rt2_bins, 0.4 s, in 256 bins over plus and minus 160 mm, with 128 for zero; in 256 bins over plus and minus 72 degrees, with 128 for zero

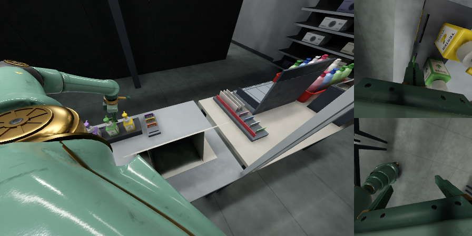R 200 -583 439, 0 0 -100, 0 -100 0, 110. L 232 647 96, -23 13 -97, -50 -87 0, 3. Base. Head 39 49. Camera 106 50 637, 51 42 -75, 63 -77 0

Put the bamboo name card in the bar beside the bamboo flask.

0 128 128 128 128 128 128 0 126 125 128 128 128 128 255 128 128 128 128 128
